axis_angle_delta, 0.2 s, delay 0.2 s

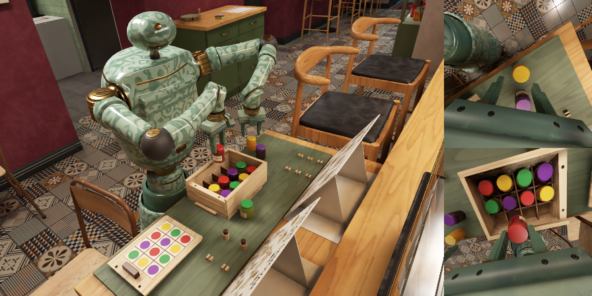R 369 0 188, 0 -1 -100, 0 -100 1, 41. L 343 255 112, -14 13 -98, 70 71 -1, 58. Base. Camera 1014 -724 813, -55 63 -55, 78 62 -7

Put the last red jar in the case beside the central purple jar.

right position: -0.6 1.4 -0.7; rotation: 0.98 -0.18 -0.04 0.4; gripper: 3.1
left position: -0.6 1.2 -1.0; rotation: 0.97 0.18 -0.16 0.4
base: 0.0 0.0 0.0
